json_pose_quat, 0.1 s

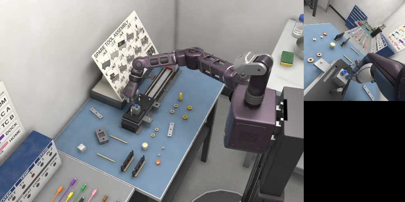R 570 -224 985, 1 0 -100, 27 96 0, 0, tips 12 34 105, 14 41 105, 5 37 60, -8 34 54, -18 33 49. Base. Camera 198 943 2391, 15 -64 -75, -98 -21 -2
{"arm": {"position": [0.570, -0.224, 0.985], "rotation": [0.002, 0.137, 0.991, 0.001], "gripper": 0.000, "thumb": [0.012, 0.034, 0.105], "index": [0.014, 0.041, 0.105], "middle": [0.005, 0.037, 0.060], "ring": [-0.008, 0.034, 0.054], "little": [-0.018, 0.033, 0.049]}, "base": [0.000, 0.000, 0.000]}

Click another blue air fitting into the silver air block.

{"arm": {"position": [0.569, -0.225, 0.975], "rotation": [0.000, 0.137, 0.991, 0.000], "thumb": [0.014, 0.048, 0.100], "index": [0.016, 0.030, 0.101], "middle": [0.005, 0.037, 0.057], "ring": [-0.008, 0.034, 0.052], "little": [-0.017, 0.033, 0.047]}}
